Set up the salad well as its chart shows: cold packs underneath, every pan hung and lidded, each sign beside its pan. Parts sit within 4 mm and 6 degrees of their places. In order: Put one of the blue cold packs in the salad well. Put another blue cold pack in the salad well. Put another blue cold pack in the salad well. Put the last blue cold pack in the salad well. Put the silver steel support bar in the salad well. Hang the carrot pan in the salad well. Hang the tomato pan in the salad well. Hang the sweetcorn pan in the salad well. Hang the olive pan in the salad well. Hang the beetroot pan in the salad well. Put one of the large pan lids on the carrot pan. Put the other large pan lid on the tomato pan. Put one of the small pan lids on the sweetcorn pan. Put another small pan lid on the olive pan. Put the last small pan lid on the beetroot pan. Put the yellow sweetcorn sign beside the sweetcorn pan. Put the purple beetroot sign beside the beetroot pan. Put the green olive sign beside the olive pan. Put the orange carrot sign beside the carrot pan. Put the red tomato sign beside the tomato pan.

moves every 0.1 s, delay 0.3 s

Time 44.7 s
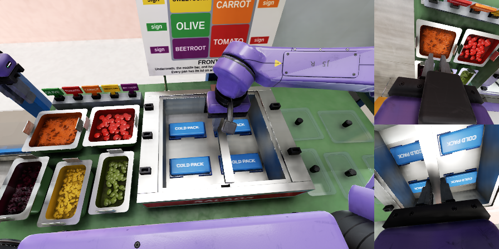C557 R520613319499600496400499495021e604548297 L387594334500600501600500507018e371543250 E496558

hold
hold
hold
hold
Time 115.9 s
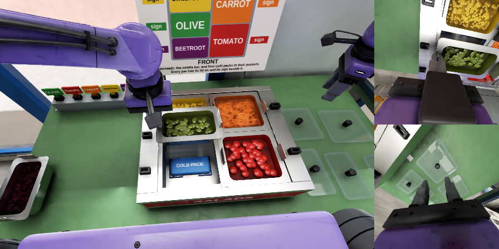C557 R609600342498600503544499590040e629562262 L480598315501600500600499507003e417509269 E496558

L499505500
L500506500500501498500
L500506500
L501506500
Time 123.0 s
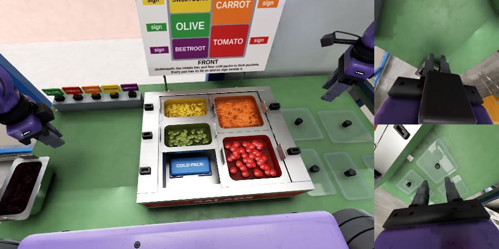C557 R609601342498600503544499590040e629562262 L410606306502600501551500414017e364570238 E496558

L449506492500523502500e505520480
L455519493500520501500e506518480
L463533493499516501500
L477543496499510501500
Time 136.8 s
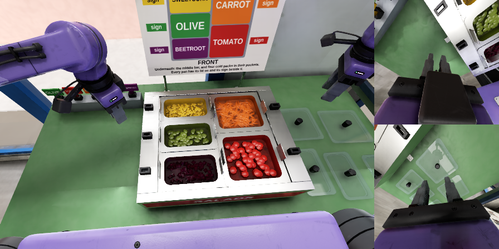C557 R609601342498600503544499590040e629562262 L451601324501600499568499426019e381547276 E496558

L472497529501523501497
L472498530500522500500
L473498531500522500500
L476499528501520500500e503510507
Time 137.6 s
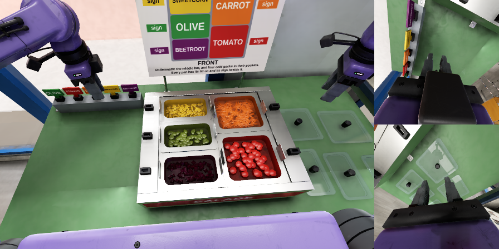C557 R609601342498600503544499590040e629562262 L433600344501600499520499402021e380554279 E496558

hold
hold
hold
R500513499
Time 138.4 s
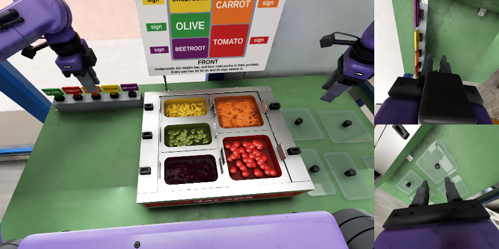C557 R609603342498600503544499590040e629562262 L428599350500600500506500400021e381555280 E496558

R502555499
R501555498
R501552499
R500545499
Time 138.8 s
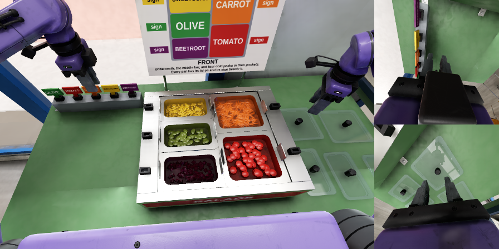C557 R609620342498600502544499590040e630566261 L428599350500600500506500400021e381555280 E496558

R500536500
R500522500
hold
hold
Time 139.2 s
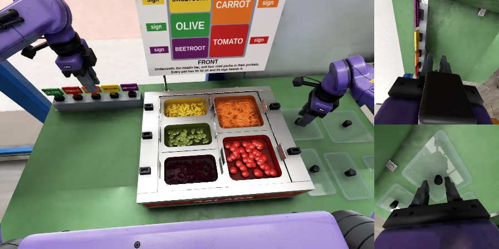C557 R609637341498600502544499590040e630568261 L428599350500600500506500400021e381555280 E496558

hold
hold
R500499500500500500460
hold
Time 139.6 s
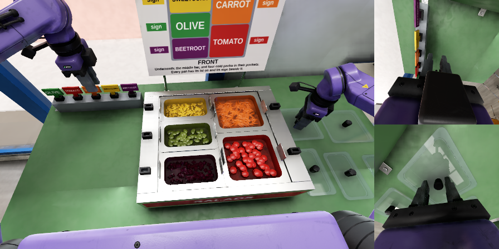C557 R609641341498600503544499590040e630569262 L428599350500600500506500400021e381555280 E496558

hold
R500500500
hold
hold
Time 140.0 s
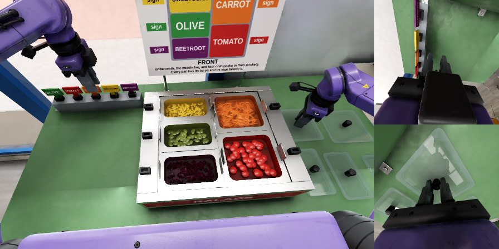C557 R609641342498600503544499590021e630569262 L428599350500600500506500400021e381555280 E496558

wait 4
R500490500
R500479500
R499464501
R499452500
R498443500
R497437499
R495436499
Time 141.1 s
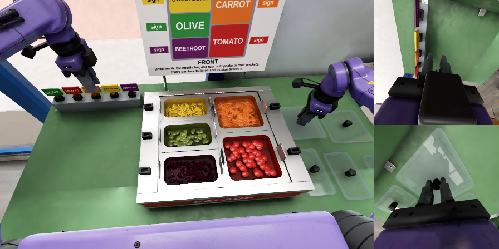C557 R609635341498600503544499590021e630568261 L428599350500600500506500400021e381555280 E496558

R489438499
R473452498
R456468498
R443485497
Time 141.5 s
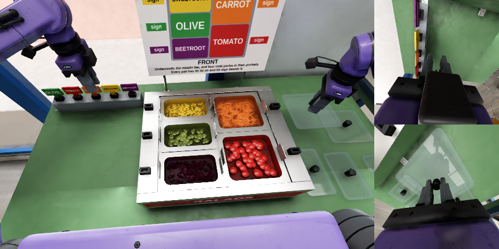C557 R608615341498600503544498590021e630566260 L428599350500600500506500400021e381555280 E496558

R438494497
R435499497
R433501498
R433502497e482488532
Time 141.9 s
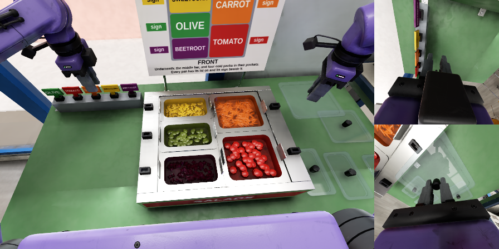C557 R596602341498600503544498590021e628560265 L428599350500600500506500400021e381555280 E496558

R433502497
R434501496
R437501496
R447509496
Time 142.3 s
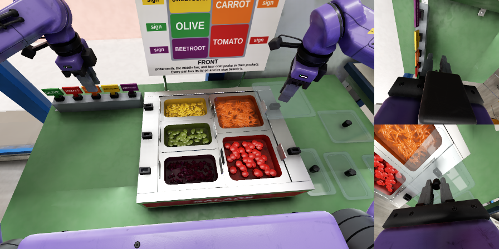C557 R573602340499600502544499590021e623554275 L428599350500600500506500400021e381555280 E496558

R460518498
R477523499
R490521501
R498513501
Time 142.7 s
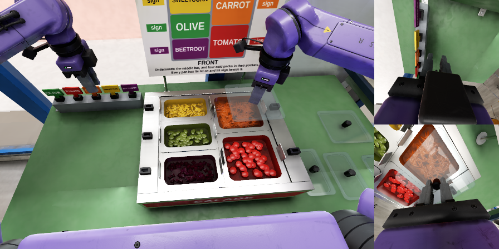C557 R550604339499600502544499590021e613551289 L428600350500600500506500400021e381556280 E496558

R500506500
hold
hold
hold
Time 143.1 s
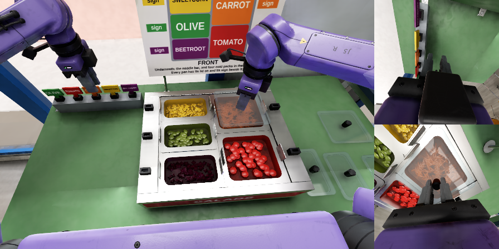C557 R546610339498600502544499590021e612552290 L428600350500600500506500400021e381556280 E496558

hold
R500502501
R499504501
R499506501
R499506501
R500506500
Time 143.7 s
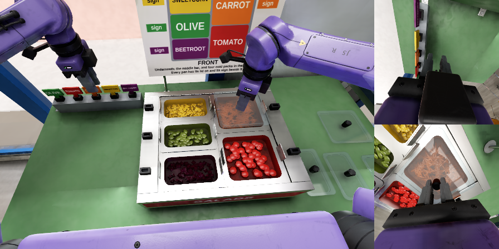C557 R546611340498600502544499590021e612553291 L428600350500600500506500400021e381556280 E496558

R500507500
R500507500
R500507500
R500507500
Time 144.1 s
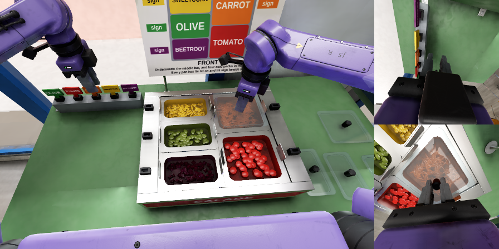C557 R545613340498600502544499590021e612553291 L428600350500600500506500400021e381556280 E496558

R500507499
R500506499
R500500500
hold
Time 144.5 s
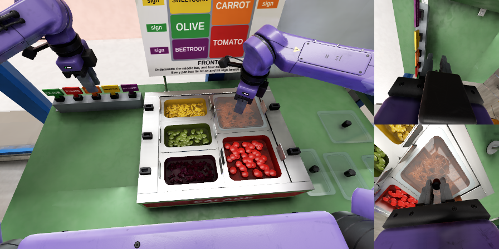C557 R545616340498600502544499590021e612555291 L428600350500600500506500400021e381556280 E496558

hold
hold
hold
hold
R500500500500500500519
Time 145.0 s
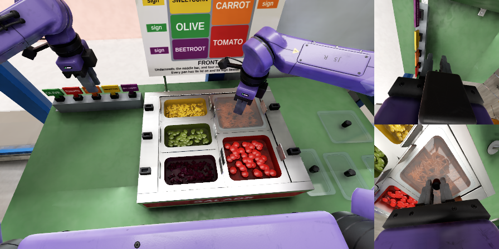C557 R545616340498600503544499590021e612555291 L428600350500600500506500400021e381556280 E496558

hold
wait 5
R500494500
R500484500
R504472500501502500500
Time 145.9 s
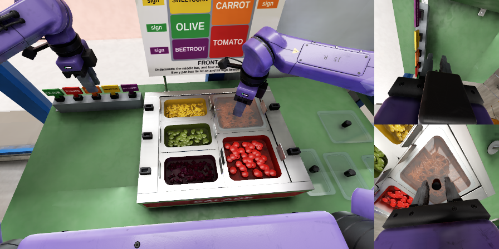C557 R545616340498600502544499590040e612555291 L428600350500600500506500400021e381556280 E496558

R512464500501504500500
R528468499500508499500
R546480498499513498500
R558492498498517497500
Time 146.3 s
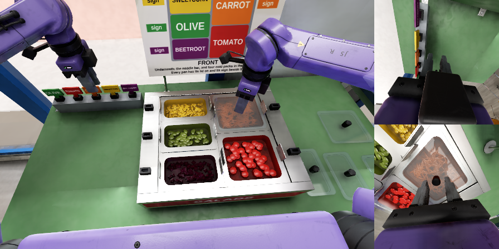C557 R546610340498600503545498589040e612553291 L428600350500600500506500400021e381556280 E496558

R563499498498518497500
R564500498498518497500
R565500498497519497500
R566500499497519497500
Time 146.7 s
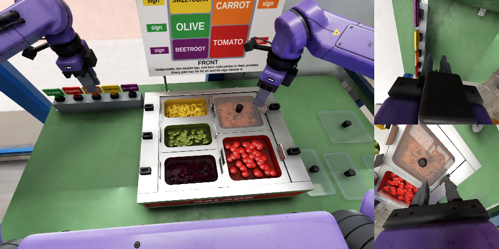C557 R562603339500600502558498581040e618552283 L428600350500600500506500400021e381556280 E496558

R567502500497519497500
R567502500497519497500
R565500498497519497500
R564499498496519497500
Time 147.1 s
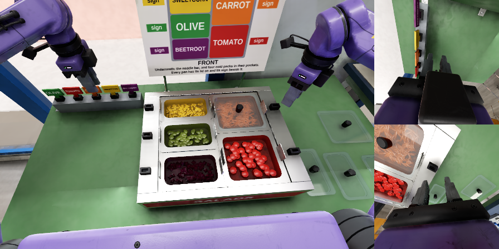C557 R587603338503600499577499564040e626557269 L428600350500600500506500400021e381556280 E496558

R563499498496519497500
R564499499496519497500
R563499500497519498500
R564502500497518498500
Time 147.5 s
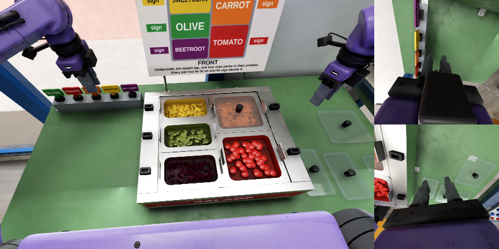C557 R607603336504600495588499548040e629560264 L428600350500600500506500400021e381556280 E496558

R564507499496518498500
R562516500496517498500
R557526501496516498500
R548534502497513498500
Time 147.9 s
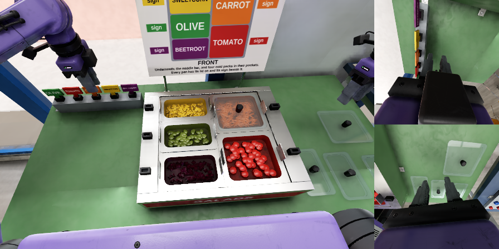C557 R628603335504599490596499527040e629562262 L428600350500600500506500400021e381556280 E496558

R539538501498511498500
R529534499498508499500
R521526498499505499500
R513516499499503499500
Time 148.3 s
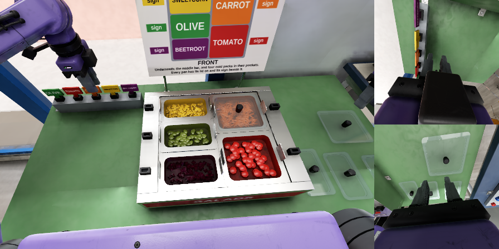C557 R646612335502599485600499510040e629562264 L428600350500600500506500400021e381556280 E496558

R506508499
hold
hold
hold
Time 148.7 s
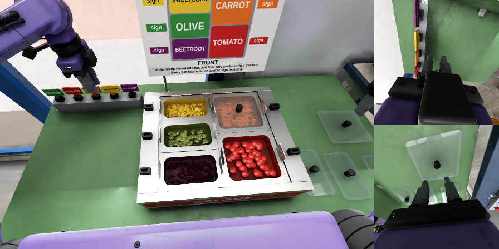C557 R653620334502599483600499503040e628563267 L428600350500600500506500400021e381556280 E496558

R501521503
R502541506
R502557506
R501556506
R500540503
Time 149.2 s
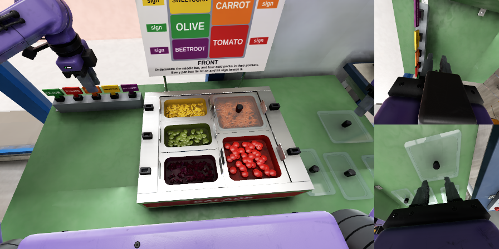C557 R654622335502599483600498503040e628563267 L428600350500600500506500400021e381556280 E496558

hold
hold
R500501500501500500460
R500500500e502504497
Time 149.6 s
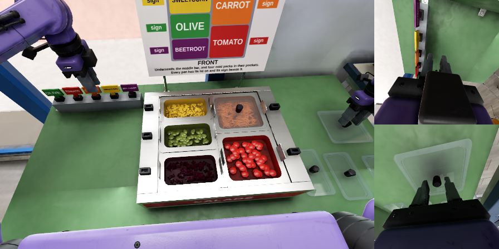C557 R654640336502598482600499503040e626566272 L428600350500600500506500400021e381556280 E496558

hold
hold
hold
hold
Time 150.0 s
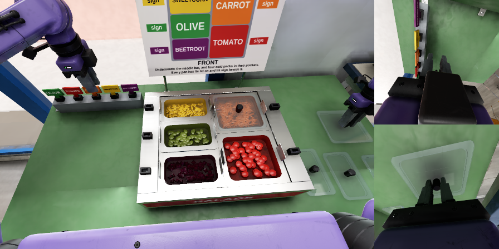C557 R654642337502599483600498503021e626567272 L428600350500600500506500400021e381556280 E496558

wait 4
R500490500
R499479499
R499464499
R498452498
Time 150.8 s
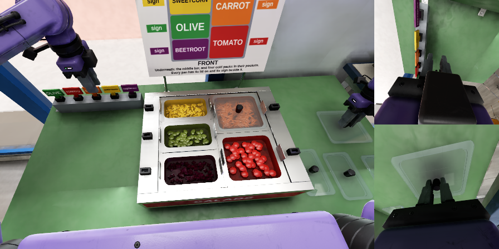C557 R654642336502599483600498503021e627568271 L428600350500600500506500400021e381556280 E496558

R497442499
R495437499
R488438497
R478443493
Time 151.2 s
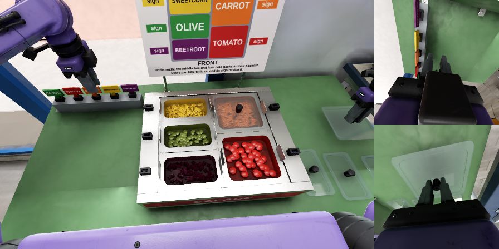C557 R654632336502599484600498503021e627566269 L428600350500600500506500400021e381556280 E496558

R465455488
R453469482
R443482478499499500500
R438491476
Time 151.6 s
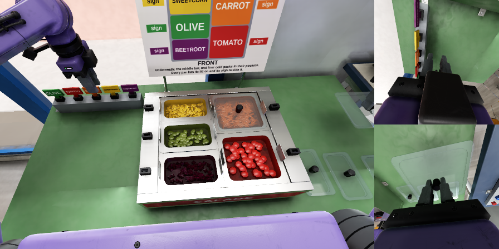C557 R650611335502599484600498503021e628561266 L428600350500600500506500400021e381556280 E496558

R435497476499499501500
R435500476
R435501476
R436500475
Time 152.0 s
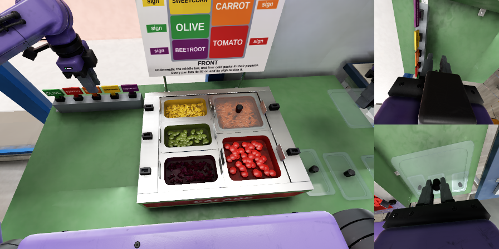C557 R633602329503599484600497504021e630564259 L428600350500600500506500400021e381556280 E496558

R437499474499499501500
R438498474
R438498474
R438499475500499501500
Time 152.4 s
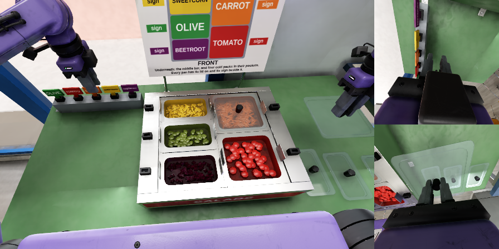C557 R610603321503599484600498504021e631567256 L428600350500600500506500400021e381556280 E496558

R439499475
R439499475
R439500475
R439501474
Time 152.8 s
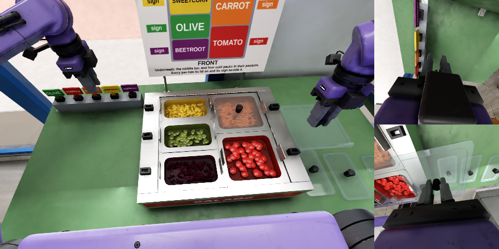C557 R589602313503599484600498505021e631565257 L428600350500600500506500400021e381556280 E496558

R439501474499499501500e486478529
R441502475
R449509479
R461517484
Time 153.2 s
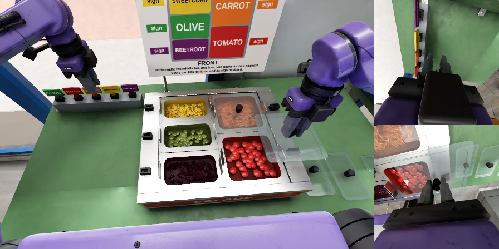C557 R566602304504599484600497506021e627556266 L428600350500600500506500400021e381556280 E496558

R477522490
R490521495
R497514498
hold
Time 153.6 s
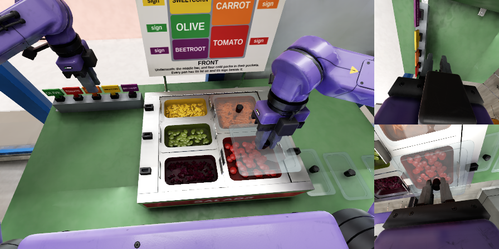C557 R549605297504599483600497507021e622551276 L428600350500600500506500400021e381556280 E496558

hold
hold
hold
hold
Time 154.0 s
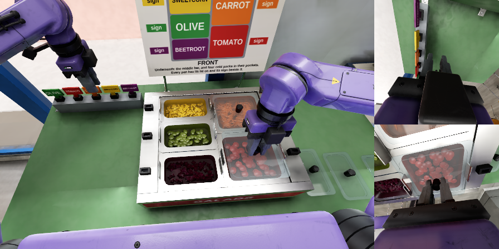C557 R548610296503599483600498507021e622552276 L428600350500600500506500400021e381556280 E496558

R500502499
R501505499
R501507499
R501507499
R500506499
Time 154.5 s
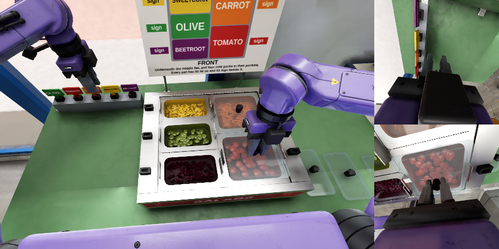C557 R548610296503599483600498507021e622553276 L428600350500600500506500400021e381556280 E496558

R500506499
R499507500
R500507500
R500507500
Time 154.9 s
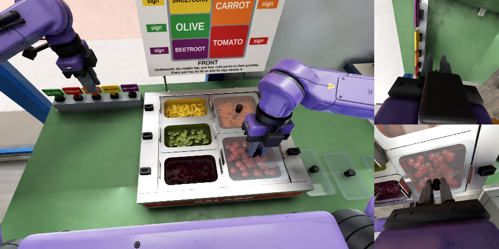C557 R548613296503599483600498507021e622554276 L428600350500600500506500400021e381556280 E496558

R500506500
R500506500
R500506500
R500500500
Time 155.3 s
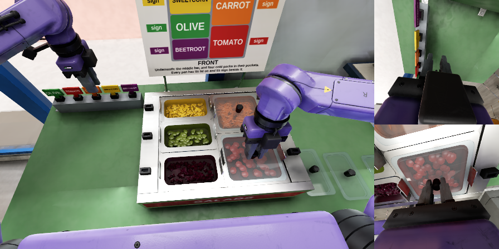C557 R548615296503599483600499507021e622554277 L428600350500600500506500400021e381556280 E496558

hold
hold
hold
hold
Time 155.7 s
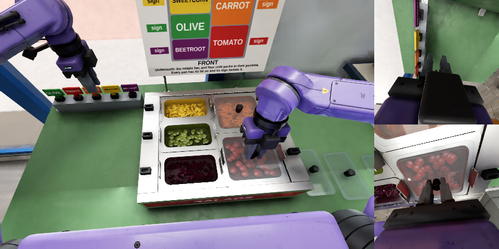C557 R548616296503599483600498507021e622555277 L428600350500600500506500400021e381556280 E496558

hold
R500500500500500500519
hold
hold
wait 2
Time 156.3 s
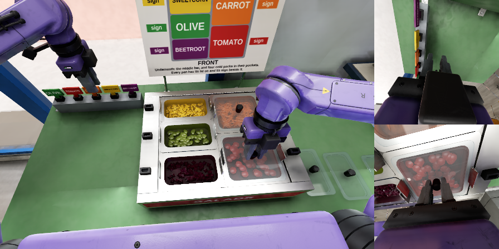C557 R548616296503599483600498507038e622555277 L428600350500600500506500400021e381556280 E496558

R500494500
R500485501
R504473503
R510464506501499500500
R525466506502499500500
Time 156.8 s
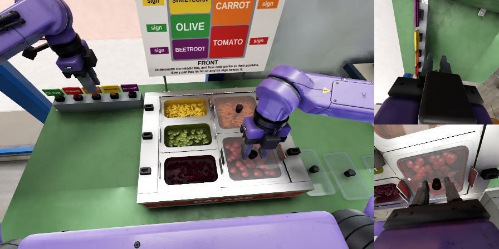C557 R548615296503599483600498507040e622554277 L428600350500600500506500400021e381556280 E496558

R543478504503500500500
R557491501504500500500
R563498499504500500500
R563501498504500499500
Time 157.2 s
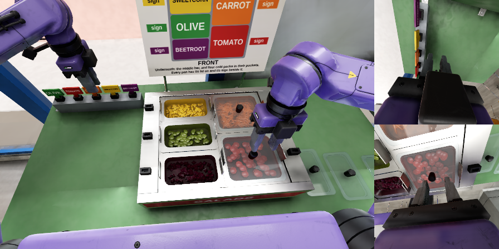C557 R553604298503599485600499508040e624553273 L428600350500600500506500400021e381556280 E496558

R562502498504500499500
R561502498505500499500e503544452
R561502498505500499500
R559511496505500499500e496518448
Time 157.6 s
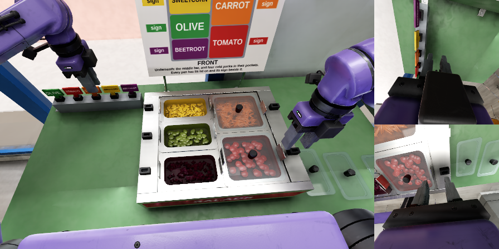C557 R574603298502600490600499507040e631568255 L428600350500600500506500400021e381556280 E496558

R553523494505500499500
R541535492505500498500
R528540491505500498500
R517536492505500499500
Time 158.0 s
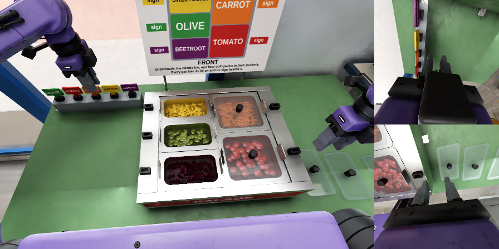C557 R594605297500600497600500507040e631581238 L428599350500600500506500400021e381555280 E496558

R511528493
R506517495503500499500
R503508497
hold
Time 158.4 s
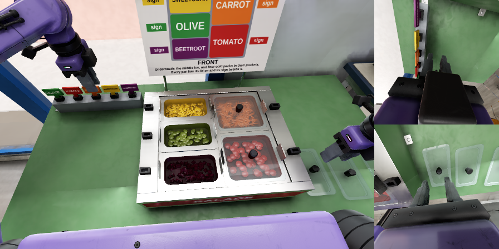C557 R604619294501600503600499507040e626590220 L428599350500600500506500400021e381555280 E496558

R500500499500500500500
R500500500
hold
R500513500
R501533501
